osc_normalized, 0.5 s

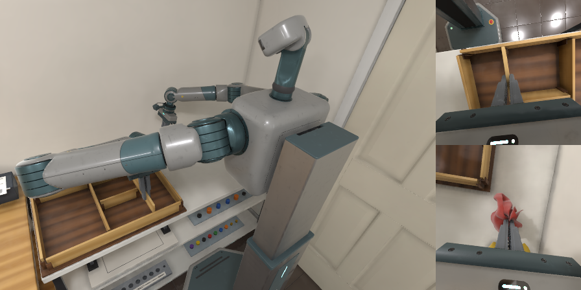R 694 81 96, 0 21 -98, 100 1 0, 3. L 357 319 67, -14 0 -99, -1 100 1, 7. Base. Camera -352 576 855, 63 -55 -56, -59 -80 12

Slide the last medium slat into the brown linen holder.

[0.000, 0.000, 0.000, 0.000, 0.000, 0.000, 0.92, -0.002, 0.000, -0.086, 0.000, 0.000, 0.000, 0.99, 0.000, 0.000, 0.000]
